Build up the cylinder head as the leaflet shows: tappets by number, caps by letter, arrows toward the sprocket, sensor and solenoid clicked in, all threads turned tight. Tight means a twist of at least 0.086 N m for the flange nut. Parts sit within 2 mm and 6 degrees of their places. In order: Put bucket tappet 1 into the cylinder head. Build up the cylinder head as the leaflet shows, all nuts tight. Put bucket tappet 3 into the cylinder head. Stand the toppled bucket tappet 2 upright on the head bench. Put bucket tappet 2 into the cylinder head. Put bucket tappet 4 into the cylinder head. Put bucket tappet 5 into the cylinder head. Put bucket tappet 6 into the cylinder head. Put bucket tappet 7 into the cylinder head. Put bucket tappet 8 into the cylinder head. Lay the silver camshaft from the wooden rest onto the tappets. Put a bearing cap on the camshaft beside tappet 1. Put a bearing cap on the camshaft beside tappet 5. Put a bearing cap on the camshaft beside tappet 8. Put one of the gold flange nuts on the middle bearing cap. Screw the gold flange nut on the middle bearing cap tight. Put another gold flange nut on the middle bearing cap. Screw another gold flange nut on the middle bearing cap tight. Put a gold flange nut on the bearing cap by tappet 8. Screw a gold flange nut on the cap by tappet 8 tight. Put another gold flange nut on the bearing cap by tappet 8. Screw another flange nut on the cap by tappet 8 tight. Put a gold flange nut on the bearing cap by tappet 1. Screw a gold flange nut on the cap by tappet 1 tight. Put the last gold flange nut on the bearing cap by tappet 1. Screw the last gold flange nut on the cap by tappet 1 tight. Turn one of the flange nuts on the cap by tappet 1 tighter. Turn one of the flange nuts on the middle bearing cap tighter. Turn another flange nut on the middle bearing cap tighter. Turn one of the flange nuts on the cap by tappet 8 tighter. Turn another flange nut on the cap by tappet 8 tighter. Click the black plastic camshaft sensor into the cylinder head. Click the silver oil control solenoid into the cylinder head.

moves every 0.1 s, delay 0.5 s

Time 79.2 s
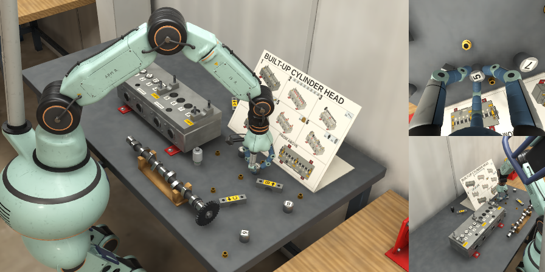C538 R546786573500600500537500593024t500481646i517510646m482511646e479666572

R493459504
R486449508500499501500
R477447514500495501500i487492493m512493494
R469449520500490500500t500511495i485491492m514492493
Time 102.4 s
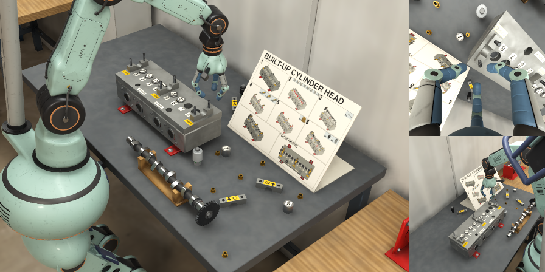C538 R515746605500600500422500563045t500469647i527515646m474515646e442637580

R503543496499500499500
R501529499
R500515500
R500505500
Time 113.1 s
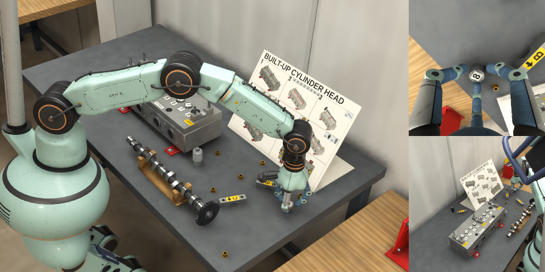C538 R567786532500600500537500593037t500474646i523514646m477513647e490685550

Rt500499500i496498500m500499500
Rt500504498i494497497m506496496
Rt500509496i489493494m512492493
Rt500510496m513493493
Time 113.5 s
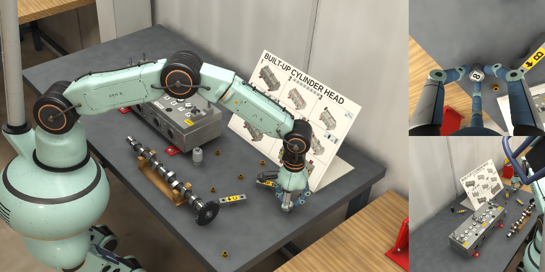C538 R567786532500600500537500593028t500478647i519511647m482511647e490685550

Ri490494495m512494495
hold
hold
R498490503
R494479507
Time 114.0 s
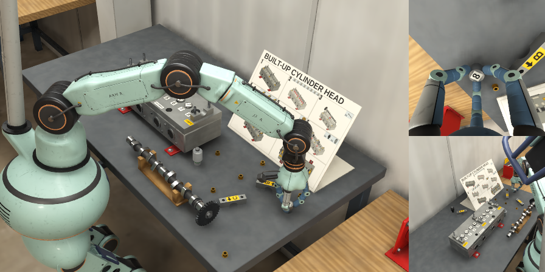C538 R567786532500600500537500593025t500478646i518510646m483510646e490685550

R485471518
R475469529
R470467536t500510496i489494495m512493494
R468469538t500511495i488493494m513492493
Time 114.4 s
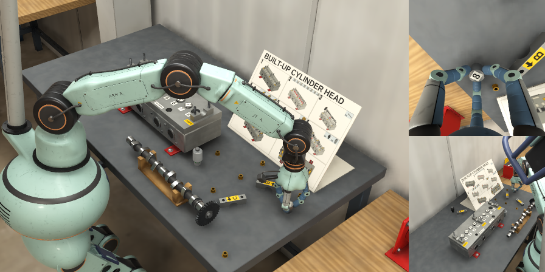C538 R566786532500600500537500593025t500479646i518510646m483510646e490684550

R467470539t500513495i486492493m515491492
R466470540t500513494i485492492m516491491
R465471540
R466473540
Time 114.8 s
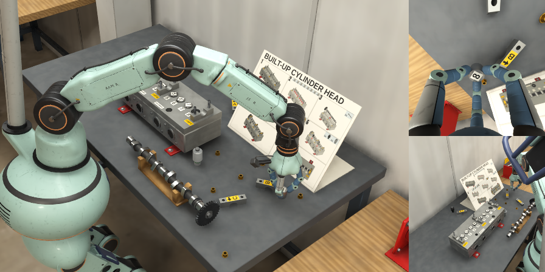C538 R558773542501600499537500593025t500479646i518510646m483510646e481667557

R465474542
R465476541
R464476542
R464477543501500501500
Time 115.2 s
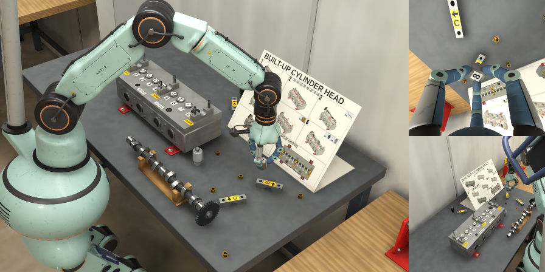C538 R544760559501600499537500593024t500479646i517510646m483510646e467651566

R463480543
R463482543
R462486545
R463493545
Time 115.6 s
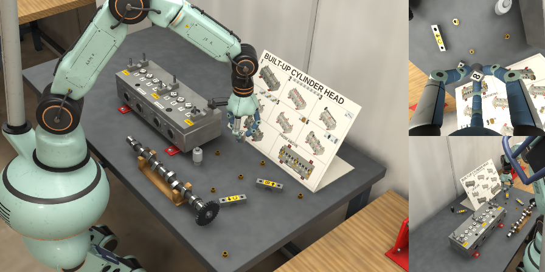C538 R528749577501600499537500593024t500479646i517510646m483510646e451640573

R466506541
R471518535
R482522522
R493520509501500501500i485491492m515490492
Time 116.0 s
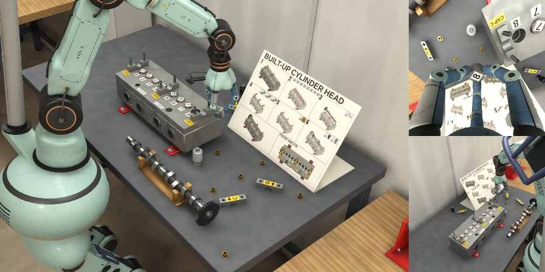C538 R512741595501600499537500593024t500479646i517510646m483510646e437634577

R499513503
Rt500510496i488492494m513491494
Rt500508497i490493495m510493495
hold
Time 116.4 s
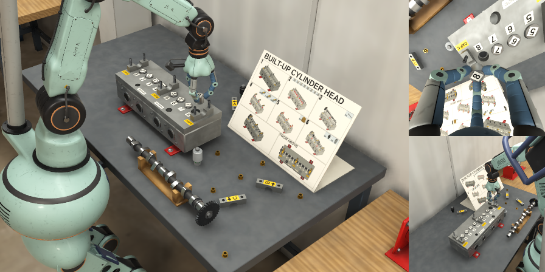C538 R498745611501600499537501593024t500479646i517510646m483510646e433633580

R500501500
R500508499t500509496
R500514499
R501515500
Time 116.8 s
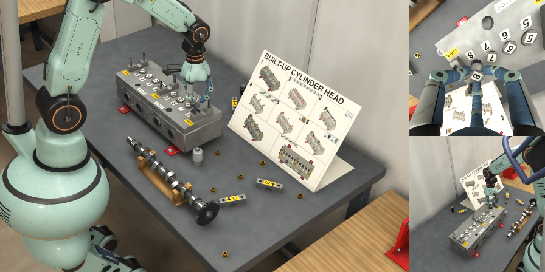C538 R497749613500600500537500593024t500479646i517510646m483510647e435634581

R501511500
R500506500
hold
hold
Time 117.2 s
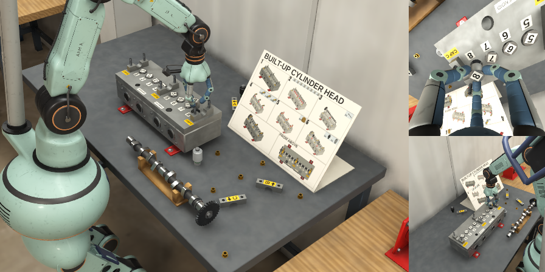C538 R497752612500600500537500593025t500479646i518510646m483510647e437635581

hold
Rt500505499i495497498m505496498
Rt500501500i499500500m501500500
Rt500498500i502501500m498501500
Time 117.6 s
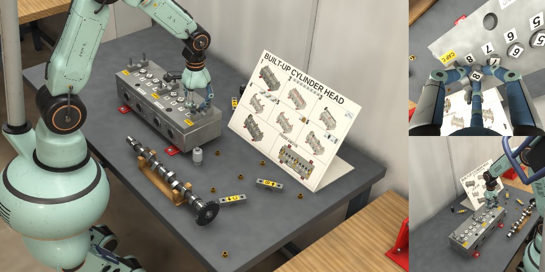C538 R497756612500600500537500593025t500479646i518510646m483510647e438636582

Rt500496500i504502500m497502500
hold
Rt500498500
Rm497502500
Ri501501500
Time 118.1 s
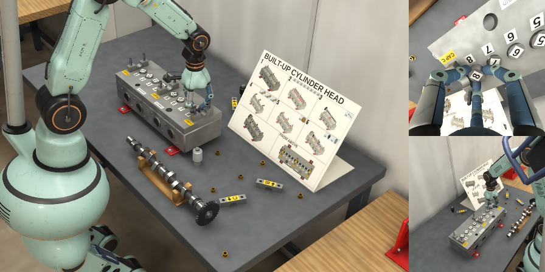C538 R497756612500600500537500593027t500478647i519511647m482511647e438636582

R500493500
R500481500
R498472494499504501500t500493500i506504500m494503500
R494467482497510502500
R492473472495518503500
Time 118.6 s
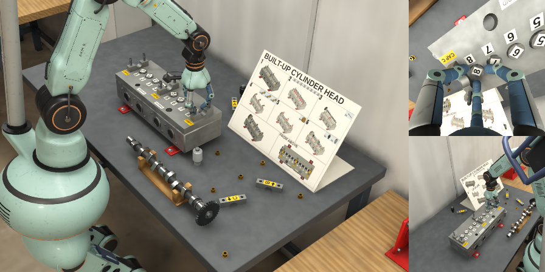C538 R497755612500600500537500593034t500474647i522512646m479512647e438636582

R491488468493526505500t500497500
R492500468492531507500
R493506471492533508500
R493508472493533509500
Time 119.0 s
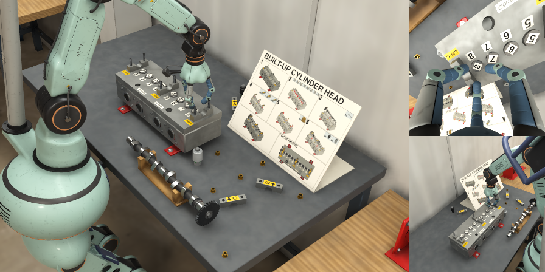C538 R496744609499600498543502590044t500470647i526515647m474515647e432632578

R493508473494533510500
R494509474495533510500
R494511474497532511500
R494512473499532511500
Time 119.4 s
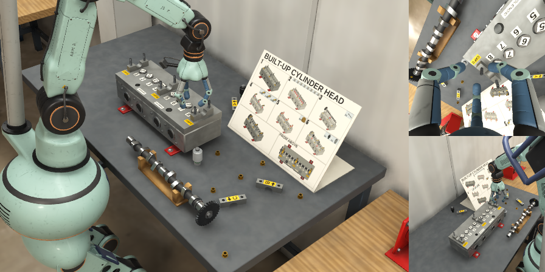C538 R493742596489599491573514567049t500467647i528516647m472516647e432632576

R494512473500532510500
R493513473501533511500
R493515472502533511500
R493517470503532510500
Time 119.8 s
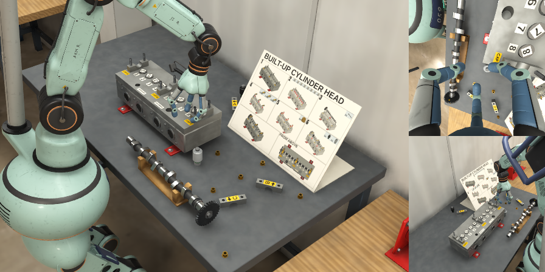C538 R489746585470595494593531521049t500467647i528516647m472516647e440635575

R491518468505532509500
R490523465506531508500
R489527463506528507500
R490528469504521505500
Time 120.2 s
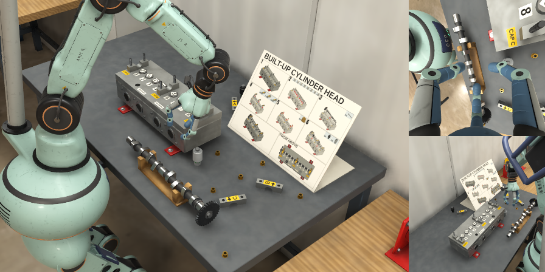C538 R486751573456589514585546475049t500467647i528516647m472516647e449638568

R494525479502510502500
R497517489
R499507497
hold
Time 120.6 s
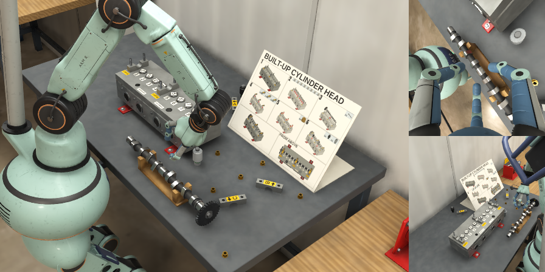C538 R482760559457580542558560444049t500467647i528516647m472516647e458644553

hold
hold
R500508499
R501517499
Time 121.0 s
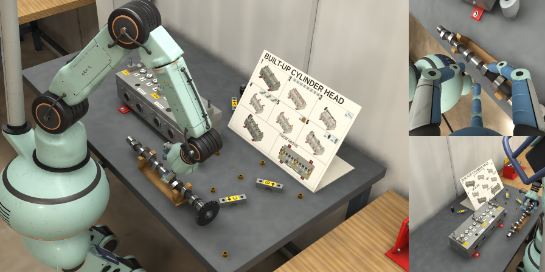C538 R480769552461577551547564439049t500467647i528516647m472516647e463649547

R501519500
R500516500
R500513500
R500511500
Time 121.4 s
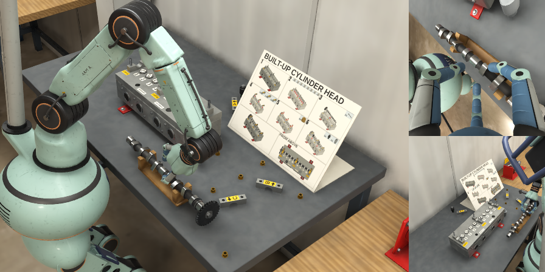C538 R479769552461577550547563439049t500467647i528516647m472516647e463649547

R500506500
hold
hold
Rt500506500i496497500m505497500
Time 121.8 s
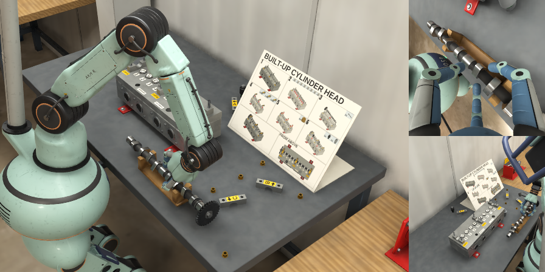C538 R480777552461577550547564439049t500467647i528516647m472516647e468654545

hold
Rm505497500
Rt500506500i496498500m505497500
Rt500501500i496498500m505497500
Ri496498500m505497500
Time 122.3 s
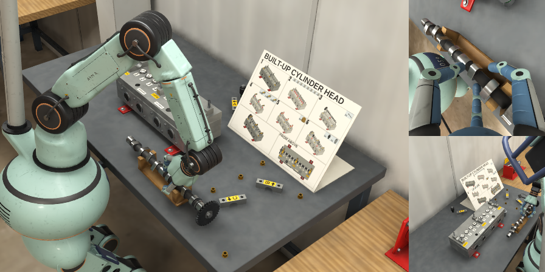C538 R480779552461577550547563439049t500467647i528516647m472516647e469655544

Ri496498500m505497499
Ri496498500m505497499
Ri496498500m505497500
Ri496498500m501500500
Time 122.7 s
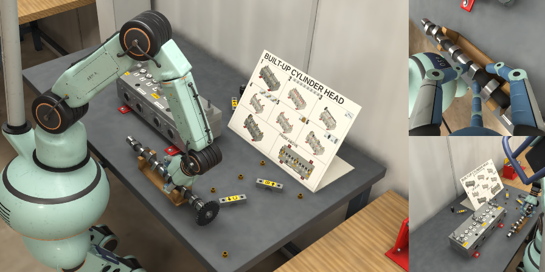C538 R480779552461577550547563439037t500472647i524513647m478513647e469655544

Ri498499500
Rt500508498i493496497m508495496
hold
hold
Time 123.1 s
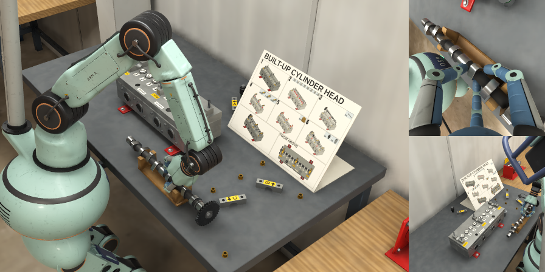C538 R480779551461577550547563439030t500472647i519511647m483510647e469655544

hold
Rm506495497
hold
hold
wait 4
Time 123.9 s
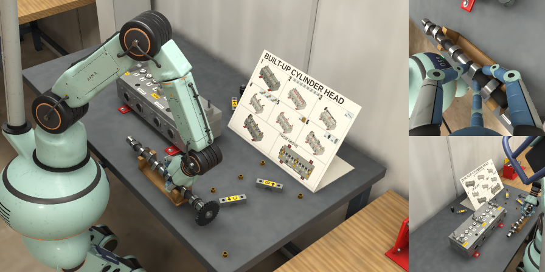C538 R480779551461577550547563439026t500475646i517509646m485509646e469655544

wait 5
Rt500507497i494495496m505494497
hold
hold
hold
Ri492496497m507494496
Rt500507498i491496496m508493496
Ri490495496m509493495
Rt500508498i489494495m510492495
Rt500509497i488494494m511491494
Rt500510496i487493493m512491493
Rt500511496i486493493m513490493
Ri485492492m514490492
R500498500t500512495i484492491m515489491
R500494500t500513495i483491491m516489490
R500489500i482490490m517488490
R500484500t500513495i480488489m518486488
R500485499500500500500t500511495i478487486m521484486
R499493500t500505497i483491489m518491488
Rt500506498i490495495m512497495
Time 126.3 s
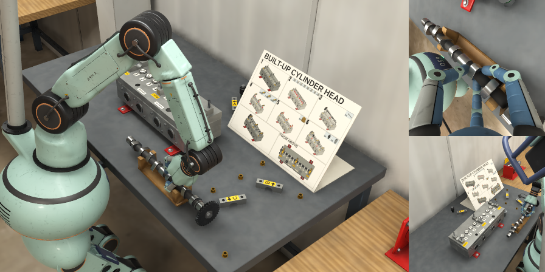C538 R480779552461578550548563439024t500477646i516510646m485510646e468654545

Rt500507497i489495494m513497494
R500500500t500495505i505505506m496507507
Rt500495505i504504506m497506506
Rt500497504i502503504m498505505
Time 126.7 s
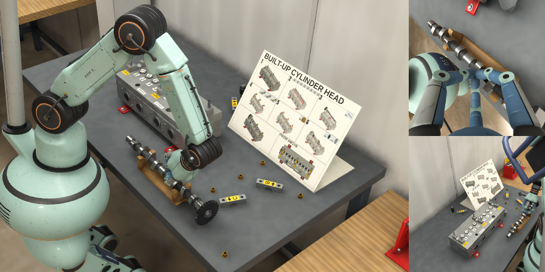C538 R480774551461578550548563439000t500487642i506502640m495498640e465651546

Rt500502502i500501503m502500502
Rt500505500i499500502m504498500
Rt500505500i498500502
Rt500506500i497500501m504498499
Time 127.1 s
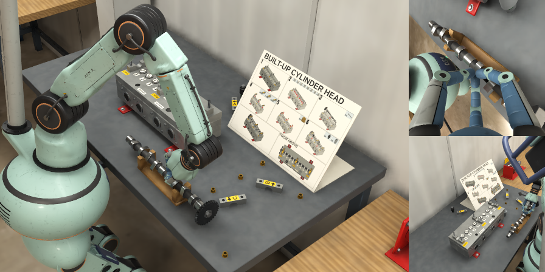C538 R480774551461578550548563439005t500485645i507504644m493502645e465651546

Rt500496500i508506501m494504499
R499502501501500501500t500483500i522514500m483511499
Rt500479500i532520499m478514499
R500501501501500501500t500481500i534521499
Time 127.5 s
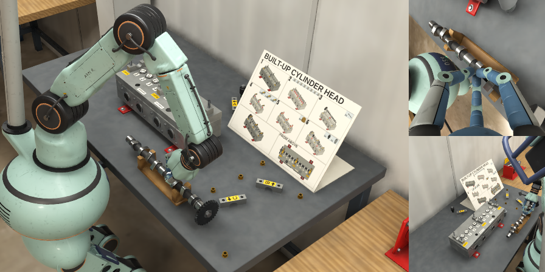C538 R480773551461578550548563439001t500488647i506502646m493503648e465651546

R500501502502500501500i519511500
R500501501502500501500i502501501
R499500500502500502500i494496502
R499500500502500502500i493496502
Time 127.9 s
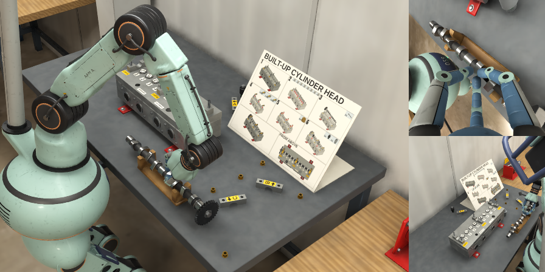C538 R480774551461577551547564439029t500476647i519511645m481511647e466652545

hold
R500500500501500501500
R500500500502500502500i499499500
hold
